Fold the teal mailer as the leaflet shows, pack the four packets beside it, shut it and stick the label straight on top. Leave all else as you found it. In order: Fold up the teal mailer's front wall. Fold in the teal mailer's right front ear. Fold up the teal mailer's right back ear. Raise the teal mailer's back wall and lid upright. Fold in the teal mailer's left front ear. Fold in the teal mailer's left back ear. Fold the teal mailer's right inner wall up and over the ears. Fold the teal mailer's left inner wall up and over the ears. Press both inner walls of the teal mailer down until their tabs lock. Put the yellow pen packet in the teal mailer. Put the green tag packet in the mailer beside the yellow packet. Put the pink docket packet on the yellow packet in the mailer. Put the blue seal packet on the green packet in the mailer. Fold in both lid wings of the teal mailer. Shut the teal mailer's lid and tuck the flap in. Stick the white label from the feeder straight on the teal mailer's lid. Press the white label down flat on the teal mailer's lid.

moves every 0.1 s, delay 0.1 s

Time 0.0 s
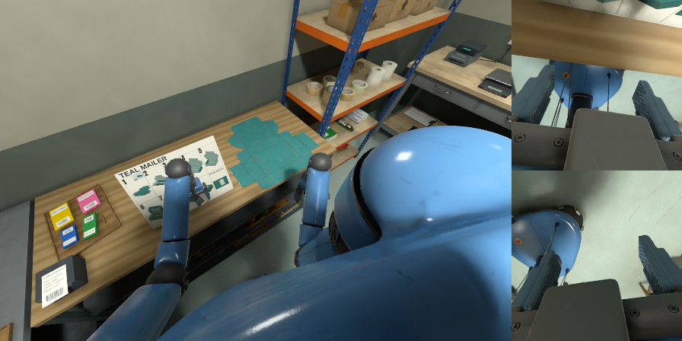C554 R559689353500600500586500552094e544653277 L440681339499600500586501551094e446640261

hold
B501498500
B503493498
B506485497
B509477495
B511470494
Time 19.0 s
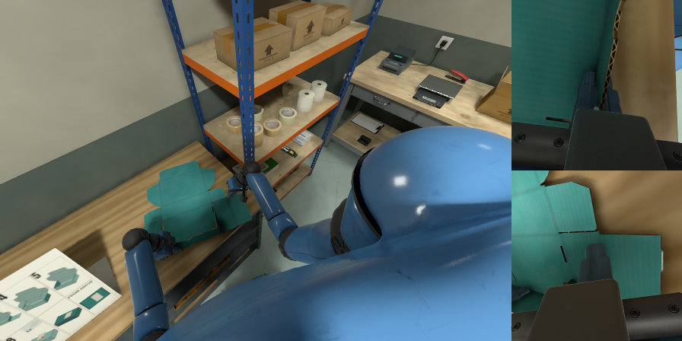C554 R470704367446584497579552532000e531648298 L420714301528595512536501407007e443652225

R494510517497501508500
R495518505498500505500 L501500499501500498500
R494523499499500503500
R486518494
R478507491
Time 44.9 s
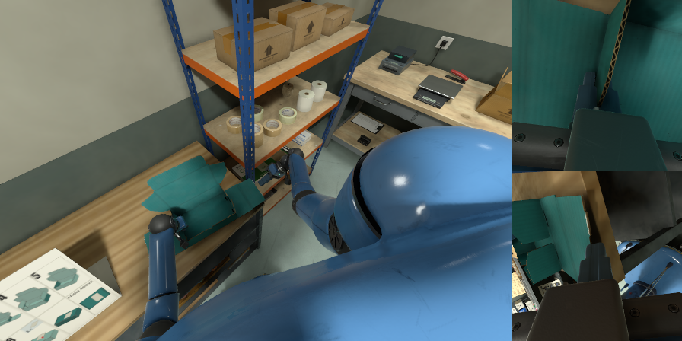C554 R507710378429566475556574537000e545637321 L417715322493596526584492554006e445652230

R490510493
R487502490501501500500
R486496490
R489491493500501501500 L500500499499500502500
R492487496500502502500 L500500499497500504500
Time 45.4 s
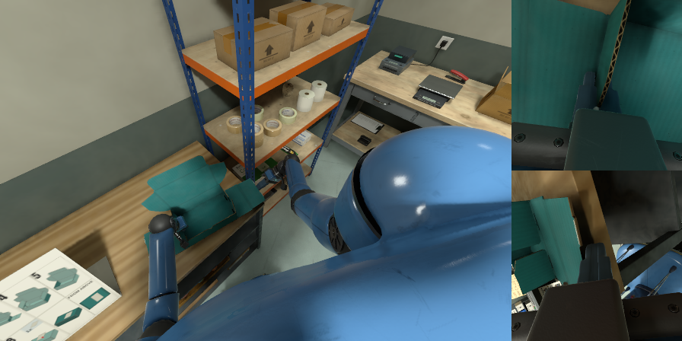C554 R502713374429566475556574537000e543640316 L417715322493596526584492554006e445652230

R492482497501503503500 L501499500497500505500
R490478496501503503500 L501499500497500505500
R486474494501503503500 L501499500
R482472492501503504500
R479473490502503504500
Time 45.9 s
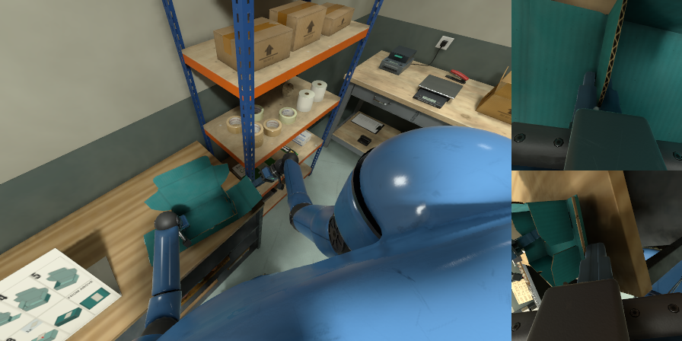C554 R496701372425563481555576535000e541646304 L418715322486597522584500554006e445651232

R477476488502504504500
R478480488501504504500
R481483490500502504500
R489490494500501502500
R496497498
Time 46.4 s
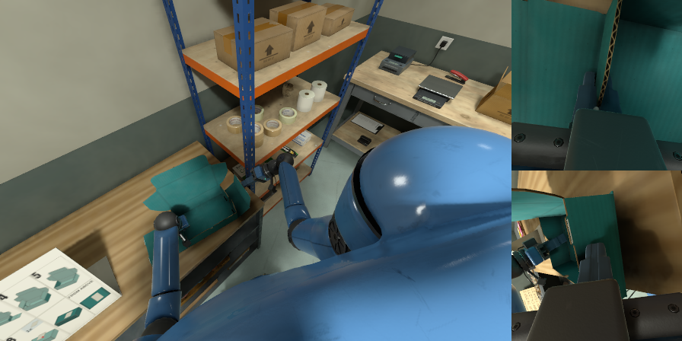C554 R485690367420559487552578534000e540650295 L418715322486597522584500554006e445651232

R499500499500500501500
R500500500 L500500500
hold
hold
L500500499
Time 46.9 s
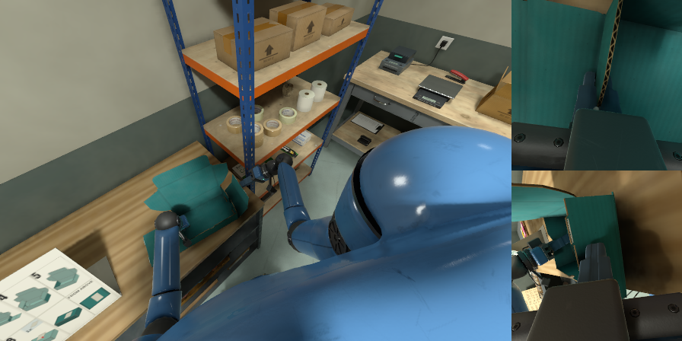C554 R485690366420558487552579534000e540650294 L418715322486597522584500554006e445651232

L501500497
hold
hold
hold
R496502497500500500540 L500501500
